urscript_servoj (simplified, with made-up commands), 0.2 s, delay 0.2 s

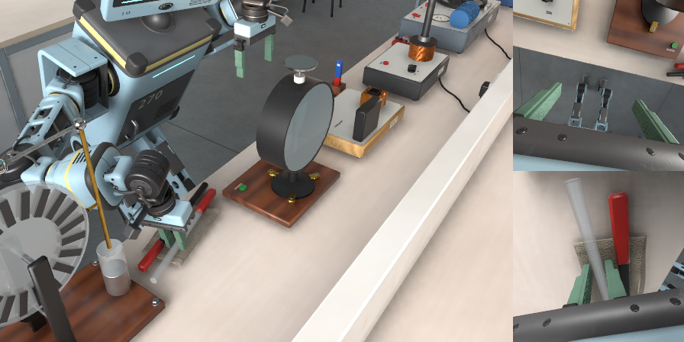R joints 108 63 -64 88 92 -97 97, 547 -408 27, 6 18 -98, -95 -28 -11, 21. L joints 155 17 -87 90 123 -102 78, 431 36 240, 0 0 -100, 0 -100 0, 110. Torso joints 354. Camera 1143 -936 820, -47 64 -61, 81 59 1
right: servoj([1.8865, 1.0931, -1.1193, 1.5316, 1.6048, -1.6927, 1.7005])
right: rq_move(206)
left: servoj([2.7046, 0.2983, -1.5204, 1.5786, 2.1532, -1.7742, 1.3568])
left: rq_move(0)
set_torso([0.354])

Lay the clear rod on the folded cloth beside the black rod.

right: servoj([1.9016, 1.0845, -1.1125, 1.5202, 1.6075, -1.7128, 1.7011])
right: rq_move(199)
